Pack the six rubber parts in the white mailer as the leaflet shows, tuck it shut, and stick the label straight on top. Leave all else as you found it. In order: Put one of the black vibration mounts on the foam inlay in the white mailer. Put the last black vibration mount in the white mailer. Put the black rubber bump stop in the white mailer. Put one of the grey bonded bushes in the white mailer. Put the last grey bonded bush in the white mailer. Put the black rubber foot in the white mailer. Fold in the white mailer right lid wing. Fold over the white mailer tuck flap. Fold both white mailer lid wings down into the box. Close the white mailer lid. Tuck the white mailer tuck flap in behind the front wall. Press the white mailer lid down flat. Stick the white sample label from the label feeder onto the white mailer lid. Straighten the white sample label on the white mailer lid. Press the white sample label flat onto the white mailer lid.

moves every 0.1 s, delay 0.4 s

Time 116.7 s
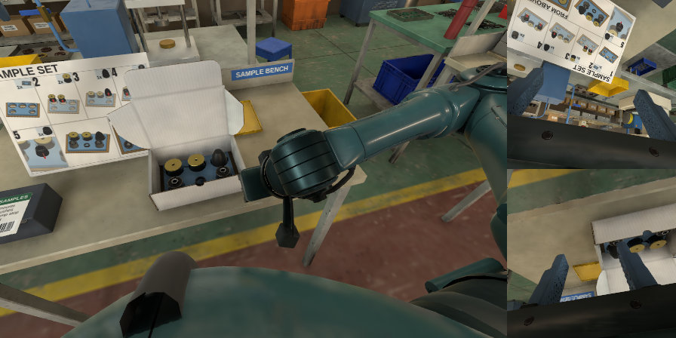C549 R506594322483585551405500469060e583547326 L397527342464577552417499445110e379510253 E483549

R500521500e500522500 L500522500e500522500
R500520500e500521500 L500520500e500521500
R500518500e500519500 L500518500e501519500
R500512500e500514501 L500512500e502515501
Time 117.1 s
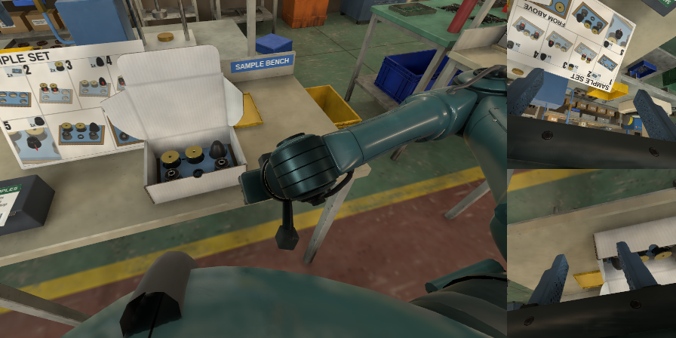C549 R506595322483585551405500469060e583547325 L397528342464577552417499444110e379510253 E483549

hold
hold
hold
hold
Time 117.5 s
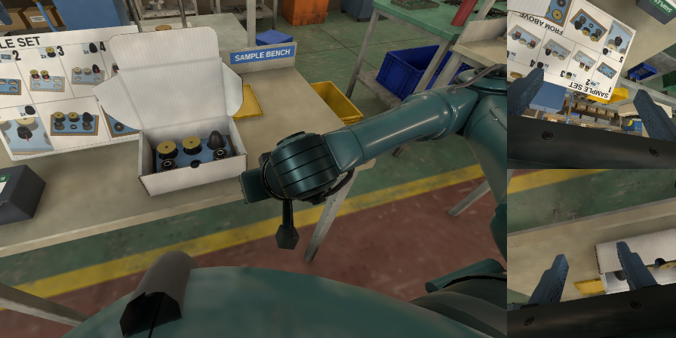C549 R506594322483585551405500469060e583547326 L397527342464578552417499445110e380510253 E483549

hold
E507497
E529484
E559468
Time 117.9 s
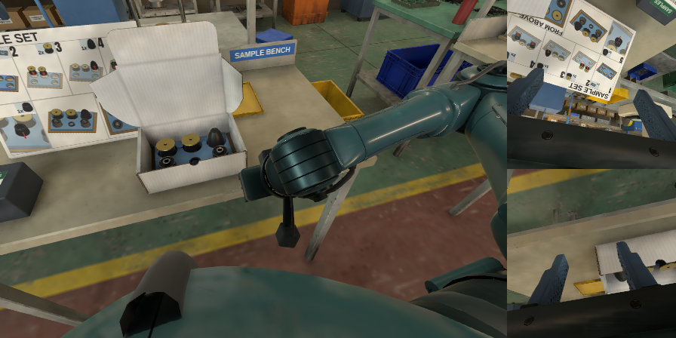C549 R506593322483585551405500469060e583547326 L398527342464577552417499445110e380510253 E483549

E583455
E586453
E567464
hold
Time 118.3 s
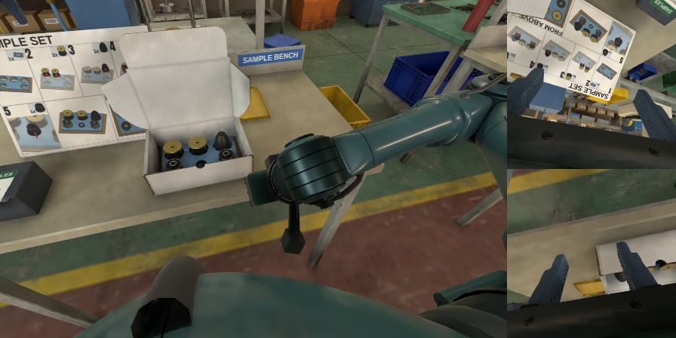C546 R514594320488585552402500478060e592548317 L408528351469577555412499453110e382511264 E488546

hold
hold
hold
hold
